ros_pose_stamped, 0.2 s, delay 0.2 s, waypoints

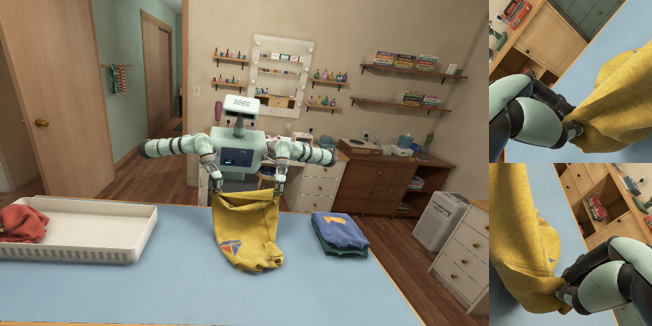R 510 -100 1023, 1 0 -100, 81 59 1, 0, tips 14 37 103, 18 47 106, 4 41 103. L 502 165 1024, 0 0 -100, -100 7 0, 0, tips 13 -40 103, 19 -47 107, 3 -43 104. Base. Camera 1311 -79 1514, -91 10 -41, 6 99 11
right_pose: {position: {x: 0.5101, y: -0.0997, z: 1.0228}, orientation: {x: 0.452, y: 0.892, z: 0.002, w: 0.004}}
right_gripper: {position: 0.0000}
right_thumb: {thumb_x: 0.0141, thumb_y: 0.0374, thumb_z: 0.1028}
right_index: {index_x: 0.0179, index_y: 0.0474, index_z: 0.1056}
right_middle: {middle_x: 0.0042, middle_y: 0.0413, middle_z: 0.1033}
left_pose: {position: {x: 0.5021, y: 0.1646, z: 1.0237}, orientation: {x: -0.684, y: 0.730, z: -0.001, w: 0.000}}
left_gripper: {position: 0.0000}
left_thumb: {thumb_x: 0.0132, thumb_y: -0.0396, thumb_z: 0.1028}
left_index: {index_x: 0.0191, index_y: -0.0472, index_z: 0.1069}
left_middle: {middle_x: 0.0025, middle_y: -0.0431, middle_z: 0.1044}
base: {forward: 0.0000, left: 0.0000, turn_left: 0.000}

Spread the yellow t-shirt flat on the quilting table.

right_pose: {position: {x: 0.5104, y: -0.0995, z: 1.0224}, orientation: {x: 0.454, y: 0.891, z: 0.005, w: 0.007}}
right_thumb: {thumb_x: 0.0189, thumb_y: 0.0698, thumb_z: 0.0805}
right_index: {index_x: 0.0156, index_y: 0.0205, index_z: 0.0900}
right_middle: {middle_x: 0.0042, middle_y: 0.0323, middle_z: 0.0977}
left_pose: {position: {x: 0.5025, y: 0.1646, z: 1.0233}, orientation: {x: -0.684, y: 0.730, z: 0.000, w: 0.000}}
left_thumb: {thumb_x: 0.0192, thumb_y: -0.0734, thumb_z: 0.0788}
left_index: {index_x: 0.0142, index_y: -0.0153, index_z: 0.0878}
left_middle: {middle_x: 0.0044, middle_y: -0.0319, middle_z: 0.0973}
base: {forward: -0.0002, left: 0.0000, turn_left: 0.000}
